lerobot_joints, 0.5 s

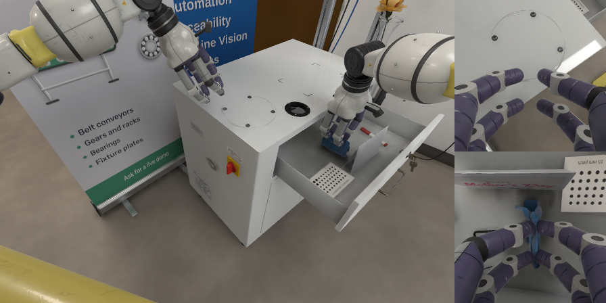R joints 98 7 -123 45 -70 70 69, 981 -202 755, 14 -9 -99, -81 56 -16, 0, tips 29 -4 233, 29 22 234, -29 19 236, -29 -5 232. L joints 86 45 -73 83 -79 79 -122, 848 288 951, 17 -47 -87, -94 -35 0, 22, tips 30 24 234, 29 -24 235, -29 -24 235, -29 24 235. Torso joints 531. Camera 149 23 1398, 67 20 -71, 29 -96 0
{"right_j1.pos": 98.0, "right_j2.pos": 6.6, "right_j3.pos": -122.9, "right_j4.pos": 44.6, "right_j5.pos": -69.9, "right_j6.pos": 70.4, "right_j7.pos": 68.9, "right_grip.pos": 0, "right_thumb_x.pos": 29.3, "right_thumb_y.pos": -3.8, "right_thumb_z.pos": 233.0, "right_index_x.pos": 29.5, "right_index_y.pos": 21.6, "right_index_z.pos": 234.5, "right_middle_x.pos": -29.5, "right_middle_y.pos": 19.4, "right_middle_z.pos": 236.1, "right_ring_x.pos": -29.5, "right_ring_y.pos": -5.3, "right_ring_z.pos": 231.8, "left_j1.pos": 86.2, "left_j2.pos": 45.3, "left_j3.pos": -72.9, "left_j4.pos": 83.5, "left_j5.pos": -78.6, "left_j6.pos": 78.6, "left_j7.pos": -121.8, "left_grip.pos": 11, "left_thumb_x.pos": 29.7, "left_thumb_y.pos": 23.7, "left_thumb_z.pos": 234.2, "left_index_x.pos": 29.5, "left_index_y.pos": -23.9, "left_index_z.pos": 234.6, "left_middle_x.pos": -29.5, "left_middle_y.pos": -23.7, "left_middle_z.pos": 234.6, "left_ring_x.pos": -29.5, "left_ring_y.pos": 24.3, "left_ring_z.pos": 234.6, "t1.pos": 531.1}

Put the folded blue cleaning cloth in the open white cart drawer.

{"right_j1.pos": 96.9, "right_j2.pos": 6.2, "right_j3.pos": -124.0, "right_j4.pos": 44.6, "right_j5.pos": -68.0, "right_j6.pos": 69.8, "right_j7.pos": 68.7, "right_grip.pos": 0, "right_thumb_x.pos": 29.3, "right_thumb_y.pos": 7.0, "right_thumb_z.pos": 228.0, "right_index_x.pos": 29.5, "right_index_y.pos": 1.3, "right_index_z.pos": 225.7, "right_middle_x.pos": -29.5, "right_middle_y.pos": -4.9, "right_middle_z.pos": 225.3, "right_ring_x.pos": -29.5, "right_ring_y.pos": 9.8, "right_ring_z.pos": 224.9, "left_j1.pos": 86.3, "left_j2.pos": 45.3, "left_j3.pos": -72.9, "left_j4.pos": 83.5, "left_j5.pos": -78.5, "left_j6.pos": 78.6, "left_j7.pos": -121.8, "left_grip.pos": 11, "left_thumb_x.pos": 29.7, "left_thumb_y.pos": 23.8, "left_thumb_z.pos": 234.2, "left_index_x.pos": 29.5, "left_index_y.pos": -24.2, "left_index_z.pos": 234.2, "left_middle_x.pos": -29.5, "left_middle_y.pos": -24.5, "left_middle_z.pos": 234.8, "left_ring_x.pos": -29.5, "left_ring_y.pos": 24.1, "left_ring_z.pos": 234.7, "t1.pos": 530.4}
